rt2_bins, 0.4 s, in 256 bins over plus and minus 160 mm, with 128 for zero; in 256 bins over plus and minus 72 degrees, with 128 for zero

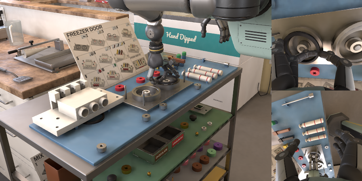R 402 -328 205, 0 0 -100, -98 18 0, 100, tips 0 -59 145, 23 58 146, 0 58 146, -23 57 147. L 498 -34 49, -2 -10 -99, 18 98 -10, 1, tips 0 13 129, 23 -92 137, 0 -5 131, -23 -92 138. Base. Camera -231 934 566, 61 -68 -42, -75 -66 -4

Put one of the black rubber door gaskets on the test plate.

0 128 128 128 128 128 128 52 128 128 128 128 128 128 128 128 128 128 128 128 128 128 128 128 128 128 239 128 131 128 128 128 128 128 125 127 128 128 129 128 128 128
